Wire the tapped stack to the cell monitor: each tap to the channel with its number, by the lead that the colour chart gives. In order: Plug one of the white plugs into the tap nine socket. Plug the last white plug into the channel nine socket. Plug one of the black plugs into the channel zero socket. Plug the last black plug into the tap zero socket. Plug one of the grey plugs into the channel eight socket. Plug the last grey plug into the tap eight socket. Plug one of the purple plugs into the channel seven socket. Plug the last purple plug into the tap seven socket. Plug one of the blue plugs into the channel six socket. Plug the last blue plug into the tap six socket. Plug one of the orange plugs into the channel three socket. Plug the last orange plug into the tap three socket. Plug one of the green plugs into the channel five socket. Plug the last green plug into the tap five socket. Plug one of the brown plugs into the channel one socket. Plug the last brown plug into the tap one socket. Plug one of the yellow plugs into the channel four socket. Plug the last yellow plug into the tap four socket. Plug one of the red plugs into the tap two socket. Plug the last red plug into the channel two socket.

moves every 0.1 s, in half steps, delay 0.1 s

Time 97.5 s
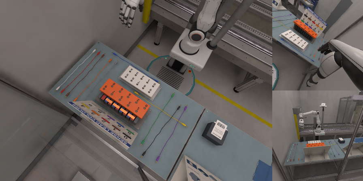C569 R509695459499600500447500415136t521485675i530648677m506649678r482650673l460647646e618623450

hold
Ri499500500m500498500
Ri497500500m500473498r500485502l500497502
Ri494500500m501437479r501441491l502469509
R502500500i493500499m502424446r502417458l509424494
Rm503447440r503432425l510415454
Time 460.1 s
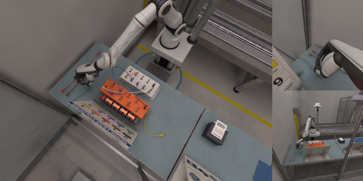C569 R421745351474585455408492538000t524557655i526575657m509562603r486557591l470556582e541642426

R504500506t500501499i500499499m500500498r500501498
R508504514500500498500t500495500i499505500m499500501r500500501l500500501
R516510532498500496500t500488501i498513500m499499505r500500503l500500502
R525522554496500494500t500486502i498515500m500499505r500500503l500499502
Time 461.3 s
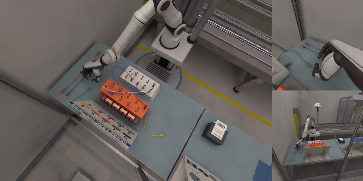C569 R429761367480585451408500538013t524543655i524591657m509561605r486558593l470555585e540640431

hold
hold
hold
R500500496
R496504488
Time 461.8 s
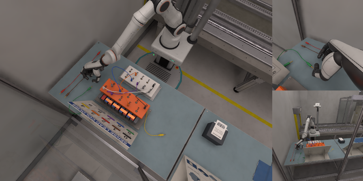C569 R429761366480585451408500538013t524543655i524591657m509561605r486558593l470555585e539641430

R492510476
R488518466
R487526460498500502500
R487536460
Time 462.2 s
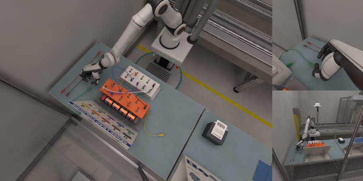C569 R427764361480585451407500538013t524543655i524591657m509561605r486558593l470555585e537644427

R490538472
R496536486498500502500
R500528496
R502518500
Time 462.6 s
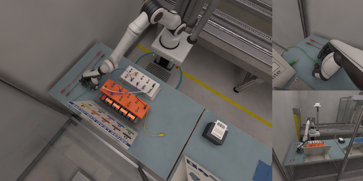C569 R424773355480584450407500538013t524543655i524591657m509561605r486558593l470555585e532650422

R500512502
R500508502
R502504502
hold
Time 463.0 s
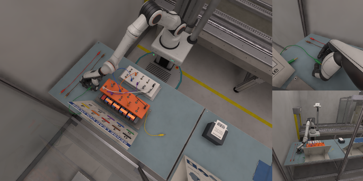C569 R424776355479584450407500538012t524543654i524591656m509561605r486558593l470555585e530652421

hold
Rt500502500i500497500
Rt500504500i501495500
hold
Rt500504500i501495500
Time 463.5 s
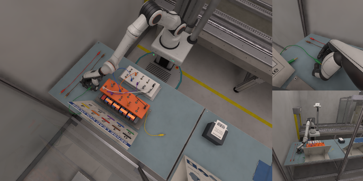C569 R424776355479584450407499538009t525544654i525588657m509561605r486558593l470555585e530652421

Ri500495500
Ri500495500
Rt499503500i500495500
R500502502t499504500i500495500
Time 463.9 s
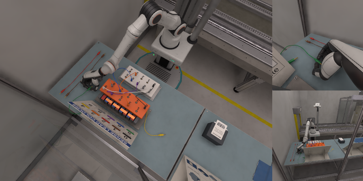C569 R424776355479584450407500538004t525547655i526582657m509561605r486558593l470555585e530652421

Rt499504500i500501500
Rt499501499i500499499
Rt500503498i501497498m500500498r500500498l500501498
Rt500504498i501494497m500499495r500500496l501500496
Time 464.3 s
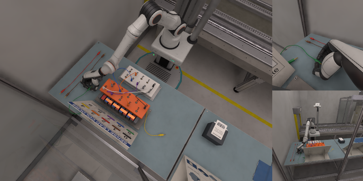C569 R424776355479584450407500538002t525548654i526581657m509561605r486558593l470555585e530652421

Rt500505498r500500496l501501496
Rt500506499i501495499m500500495r500500496l501501496
Rm500500495r500500496l501501496
Rr500500496
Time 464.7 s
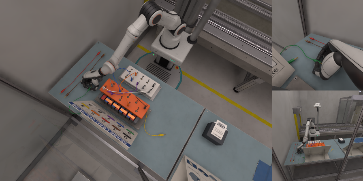C569 R424776355479584450407500538000t525550654i527578656m509561599r486557588l470557579e530652421

Rm500500496r500501496l500500497
Rt500505498m500500496r499501496l500500497
R502496502m500500496r499501496l500501497
R502490502498500500500i500495497m500501496r499501497l500501497
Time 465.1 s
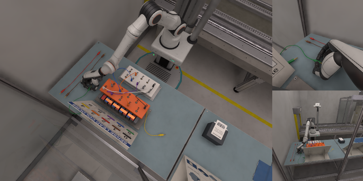C569 R424776355479584450407499538000t525550654i527578656m509561593r486558583l470557575e530652421

R500482502498500502500t500505499i500495498r500502497l500501498
R498474500498500502500t500503500i500497499m500502498l500501499
R498464500498500504500t500502500m500501501r500501501l500500501
R498456500496500504500m500501503r500500502l501500502
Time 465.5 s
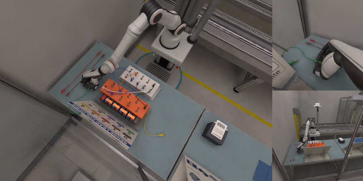C569 R424772355478583449408499538000t524550654i526578657m509563590r486560580l469559573e531651422

R498440498496500506500m500500504r500500503l501499503
R494420494494502508500t501503499
R494398490488508510500i501496499
R496388490482516512500m500500501
